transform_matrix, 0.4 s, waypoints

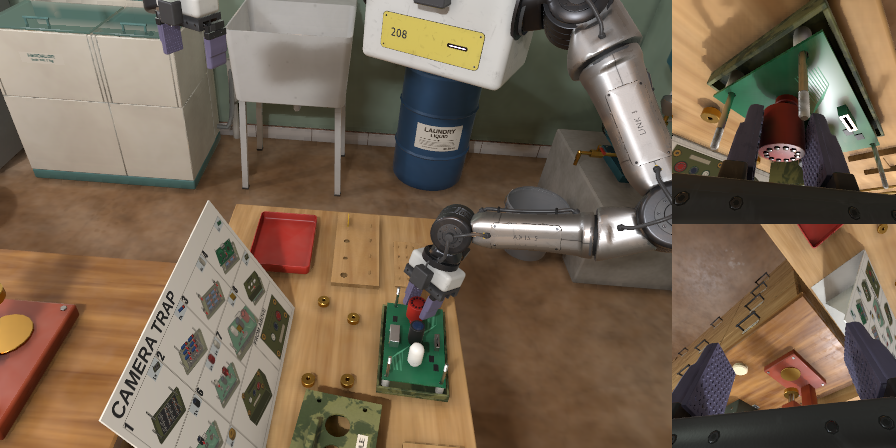R 409 -300 472, 0 0 -100, 0 100 0, 94. L 354 172 77, 27 -10 -96, 34 94 0, 35. Base. Camera 1013 372 803, -67 -40 -63, -55 84 4
right matrix: -1.000 -0.001 0.000 0.409 -0.001 1.000 -0.001 -0.300 0.000 -0.001 -1.000 0.472; gripper: 0.094
left matrix: -0.902 0.338 0.270 0.354 0.324 0.941 -0.096 0.172 -0.287 0.001 -0.958 0.077; gripper: 0.035
base: 0.000 0.000 0.000

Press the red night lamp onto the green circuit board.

left matrix: -0.898 0.338 0.282 0.355 0.323 0.941 -0.097 0.175 -0.298 0.004 -0.954 0.069; gripper: 0.027
